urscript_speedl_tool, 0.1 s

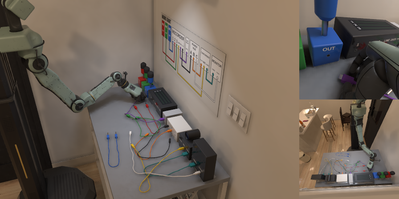R -92 1090 1801, 17 94 30, 90 -2 -44, 14, tips 22 33 129, 23 80 131, 8 52 90, -14 48 80. Base. Camera 1894, -1 52 85, 100 1 0

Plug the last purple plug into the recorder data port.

speedl(in_tool([-0.007, -0.002, 0.021, 0.00, 0.00, 0.00]), a=5)
rq_move(223)
set_thumb([0.000, 0.000, 0.000])
set_index([0.000, 0.000, 0.000])
set_middle([0.000, 0.000, 0.000])
set_ring([0.000, 0.000, 0.000])
set_base([0.000, 0.000, 0.00])
